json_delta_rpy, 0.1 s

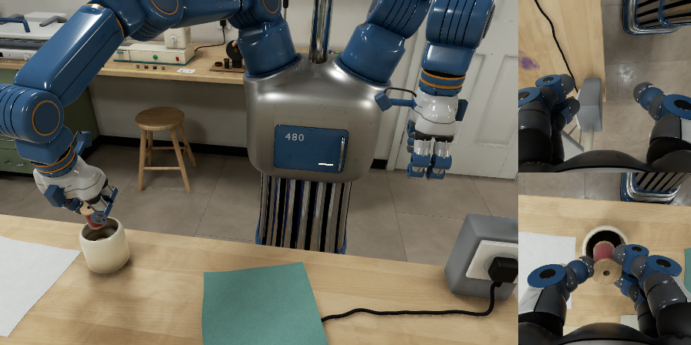R 557 -380 148, -30 0 -95, 0 100 0, 16, tips 0 -20 115, 16 17 117, -16 20 117. L 449 181 246, -1 0 -100, -100 0 1, 59, tips 0 42 116, 15 -40 117, -15 -40 117. Camera 1030 -7 569, -82 -12 -55, -15 99 1

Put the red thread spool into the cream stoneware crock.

{"right": {"position": {"x": -0.2, "y": 0.3, "z": -0.9}, "grip": 0.01}}
